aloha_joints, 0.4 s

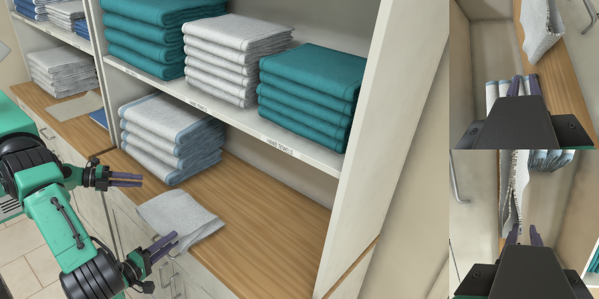R joints -6 69 -73 95 -95 -76 65, 347 -253 35, 100 8 0, 0 0 100, 24. L joints 14 53 -76 110 -82 -33 32, 401 6 73, 80 -56 -21, -17 12 -98, 20. Torso joints 789. Camera -37 -865 810, 58 60 -55, 72 -69 0
[0.246, 0.929, -1.324, 1.913, -1.439, -0.582, 0.558, 0.25, -0.105, 1.200, -1.271, 1.665, -1.664, -1.327, 1.131, 0.30, 0.789]

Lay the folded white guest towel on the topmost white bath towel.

[0.246, 0.929, -1.324, 1.913, -1.439, -0.582, 0.558, 0.25, -0.101, 1.180, -1.272, 1.637, -1.671, -1.325, 1.141, 0.00, 0.789]
